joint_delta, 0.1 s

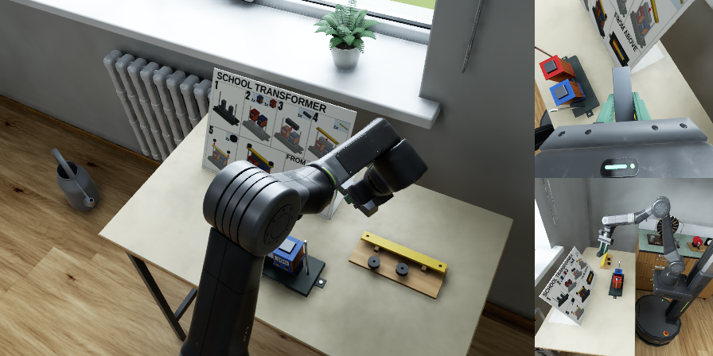R joints 5 38 69 31 68 -87, 638 6 196, 16 47 -87, 95 -31 1, 30. Torso joints 405. Base. Camera 11 -308 1110, 47 43 -77, 58 -81 -10

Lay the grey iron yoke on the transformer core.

R473449539501529484470
